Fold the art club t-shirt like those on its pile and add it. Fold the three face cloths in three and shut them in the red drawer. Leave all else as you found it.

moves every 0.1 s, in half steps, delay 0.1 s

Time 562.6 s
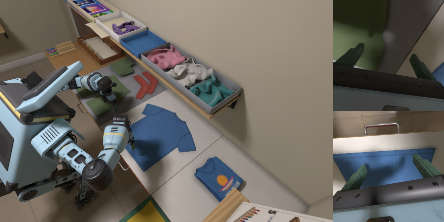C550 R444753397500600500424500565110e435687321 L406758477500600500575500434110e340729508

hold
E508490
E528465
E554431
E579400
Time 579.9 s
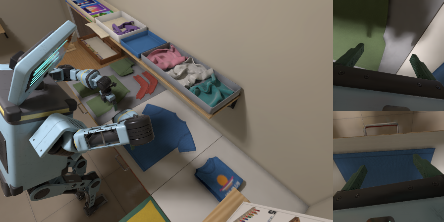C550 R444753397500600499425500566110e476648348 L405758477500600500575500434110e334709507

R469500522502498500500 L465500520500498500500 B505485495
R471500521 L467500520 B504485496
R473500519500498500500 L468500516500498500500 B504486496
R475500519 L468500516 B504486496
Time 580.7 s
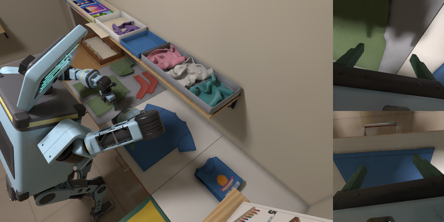C550 R444753397500600500424500566110e485648354 L405758477500600500575500434110e334707507

R481500516500498500500e501520516 L478500513 B503490497
R484500513e506524507 L480500512e479494506 B502491497
R486500509e505526505 L481502508498498502500 B502492497
R488496511e506518501 L486494509500498500500 B502493498
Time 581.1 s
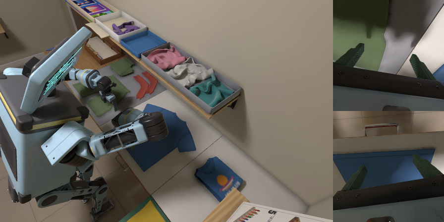C550 R444753397500600500424500565110e489652355 L405758477500600500575500434110e334706506

R487504507e505520505 L485504507 B502494499
R491500508e503514503 L491500508 B501496499
R493500506500498500500e503510503 L493500504 B501497499
Re500510500 L495498503 B501498499
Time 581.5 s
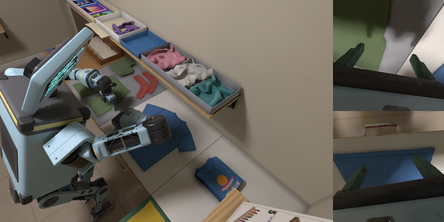C550 R444753397500600500424500565110e492656354 L405758477500600500575500434110e333705505

R498500500
hold
hold
hold
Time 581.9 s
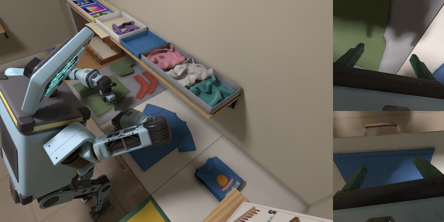C550 R444753397500600500424500565110e493657354 L405758477500600500575500434110e333705505

hold
L500500500
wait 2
E508503
E532513
E562525
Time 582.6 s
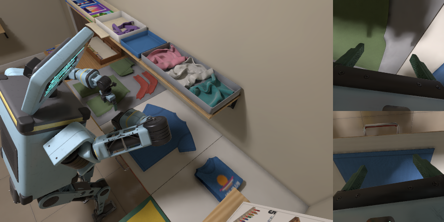C550 R444753397500600500424500565110e493657353 L405758477500600500575500434110e333705505

E585534
E586534
E565526
hold
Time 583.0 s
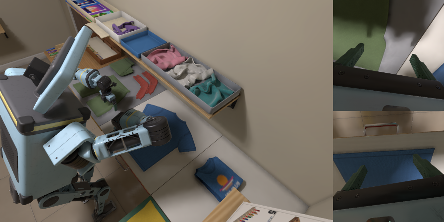C550 R444753397500600500424500565110e493657353 L405758477500600500575500434110e333705505

hold
hold
hold
hold
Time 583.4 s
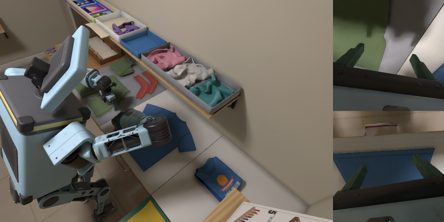C550 R444753397500600500424500565110e493657353 L405758477500600500575500434110e333705505

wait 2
E491496
E466487
E432474
E401462
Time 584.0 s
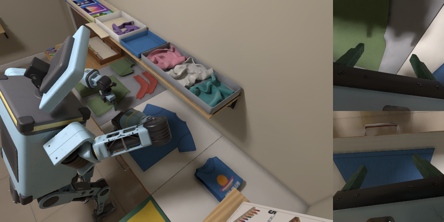C550 R444753397500600500424500565110e493657353 L405758477500600500575500434110e333705505

E382455
E382455
E400462
E433475
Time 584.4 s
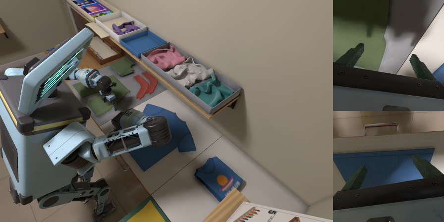C550 R444753397500600500424500565110e493657353 L405758477500600500575500434110e333705505

hold
hold
hold
hold
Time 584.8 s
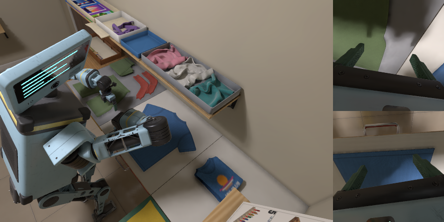C550 R444753397500600500424500565110e493657353 L405758477500600500575500434110e333705505

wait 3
B501498499
B503492498
B505484496
B508477494
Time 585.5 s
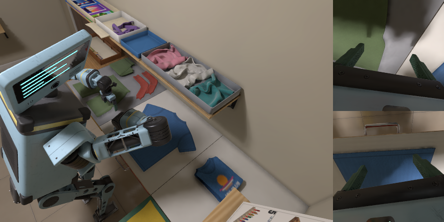C550 R446753396500600500424500565110e496657351 L407758476500600500575500434110e337705504

B510471492
B510469491
B510468491
B511468492
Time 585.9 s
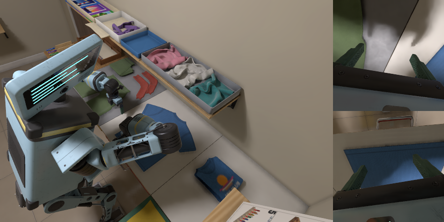C550 R456753389500600500426500567110e504657344 L420758470500600500573500432110e348705499

B510471492
B508475493
B506481495
B504489497
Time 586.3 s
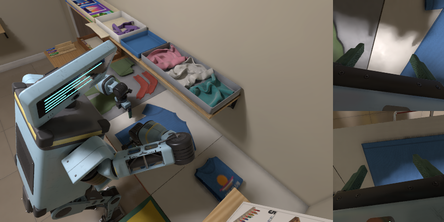C550 R469753379500600500427500569110e515657333 L434758461500600500572500430110e363705493

hold
hold
hold
hold
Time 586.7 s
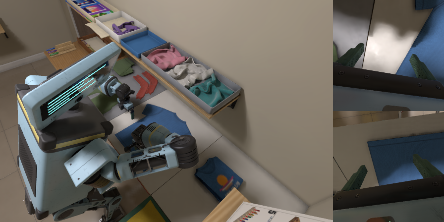C550 R471753378500600500428500569110e518657331 L437758460500600500571500430110e367705491

hold
hold
hold
hold
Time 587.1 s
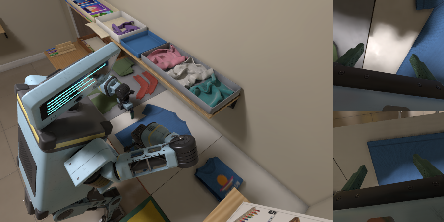C550 R471753378500600500428500569110e517657331 L437758460500600500571500430110e367705491

B501503500
B503510500
B505518500
B507524500
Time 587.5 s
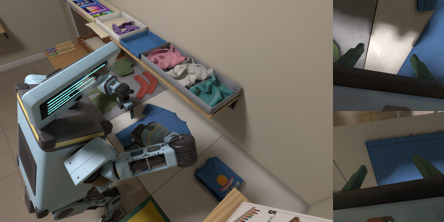C550 R470753380500600500428500569110e517657333 L436758462500600500571500430110e366705493

B507527500
B507526500
B506520500
B503511500
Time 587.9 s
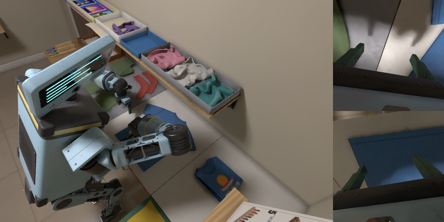C550 R465753391500600500428500569110e512657343 L431758473500600500571500430110e361705503

hold
hold
hold
hold
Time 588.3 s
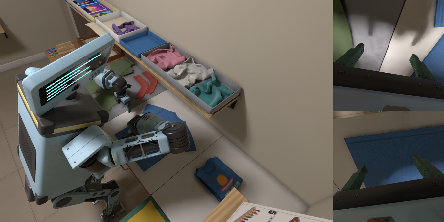C550 R465753392500600500428500569110e511657346 L430758474500600500571500430110e360705506

hold
hold
hold
hold
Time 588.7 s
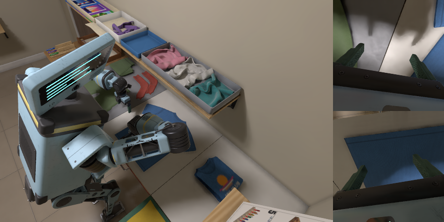C550 R465753392500600500428500569110e511657346 L430758474500600500571500430110e360705506

R503500501
R511498498501502497500
R523496495500504496500
R536492494501504494500
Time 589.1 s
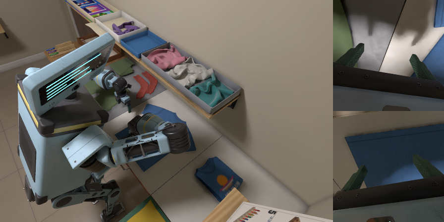C550 R466752392501600500428501570110e511657345 L430758474500600500571500430110e360705506

R548490490502506492500
R558488487501508490500e498478463
R567484483501508487500e496472457
R576478478501510487500e495472444
